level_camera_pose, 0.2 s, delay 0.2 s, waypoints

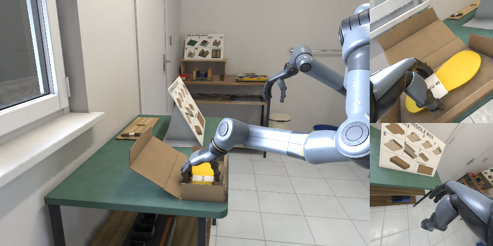R 408 283 1311, 0 100 -1, -68 1 73, 60, tips 16 8 124, 27 85 125, 6 85 125, -16 85 121. L 58 464 893, 9 97 20, 97 -4 -25, 80, tips 17 2 124, 28 -95 125, 6 -95 125, -17 -96 121. Base. Camera 489, 0 29 96, 100 1 0
R602571578500600499432501573060t500500500i500500500m500500500r500500500 L515616473509597520597496475080t500500500i500500500m500500500r500500500 B500500500

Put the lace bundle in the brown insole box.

L515606473510597521597495475080t500501500m500499500r500501500 B499500500
